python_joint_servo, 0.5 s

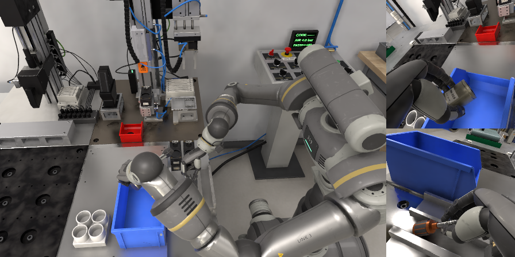R joints 66 48 -63 130 -140 69 -95, 530 -49 54, 0 47 -88, 100 0 0, 0, tips 13 33 104, 20 48 105, 5 43 105, -9 36 47, -18 35 43. L joints 83 20 -42 80 67 -85 10, 687 33 176, -13 -16 -98, -78 62 0, 28, tips 12 -18 104, 18 -59 105, 4 -59 105, -11 -59 102, -23 -54 92. Torso joints 230. Camera 562 535 836, -5 -73 -68, -100 6 0
right.servo_j([1.154, 0.838, -1.097, 2.265, -2.449, 1.205, -1.653])
right.gripper.move(0.000)
right.move_thumb(0.013, 0.033, 0.104)
right.move_index(0.020, 0.048, 0.105)
right.move_middle(0.005, 0.043, 0.105)
right.move_ring(-0.009, 0.036, 0.047)
right.move_little(-0.018, 0.035, 0.043)
left.servo_j([1.456, 0.351, -0.740, 1.390, 1.163, -1.486, 0.169])
left.gripper.move(0.028)
left.move_thumb(0.012, -0.018, 0.104)
left.move_index(0.018, -0.059, 0.105)
left.move_middle(0.004, -0.059, 0.105)
left.move_ring(-0.011, -0.059, 0.102)
left.move_little(-0.023, -0.054, 0.092)
torso.move(0.230)

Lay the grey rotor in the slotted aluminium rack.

right.servo_j([1.054, 0.926, -1.074, 2.254, -2.463, 1.015, -1.652])
right.move_thumb(0.016, 0.043, 0.101)
right.move_index(0.018, 0.036, 0.100)
right.move_middle(0.006, 0.042, 0.105)
left.servo_j([1.457, 0.351, -0.740, 1.391, 1.163, -1.487, 0.169])
left.gripper.move(0.013)
left.move_thumb(0.014, -0.045, 0.095)
left.move_index(0.017, -0.044, 0.101)
left.move_middle(0.003, -0.051, 0.103)
left.move_ring(-0.010, -0.056, 0.101)
left.move_little(-0.023, -0.055, 0.092)
